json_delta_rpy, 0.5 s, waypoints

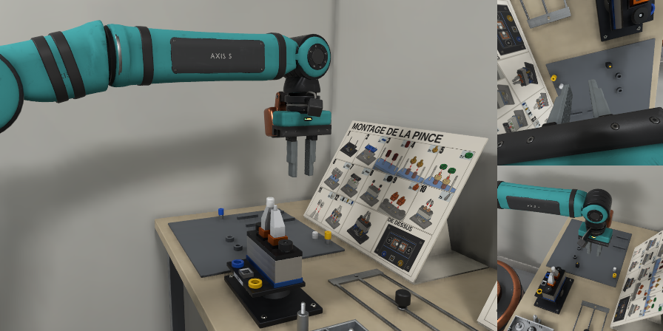R 743 -19 192, 0 0 -100, -98 18 0, 27. Camera 221 -653 364, 52 83 -19, 85 -53 -1

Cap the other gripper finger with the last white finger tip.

{"arm": {"position": {"x": 92.3, "y": 55.0, "z": -123.5}, "rotation": {"roll": 0.2, "pitch": -0.2, "yaw": 0.0}}}
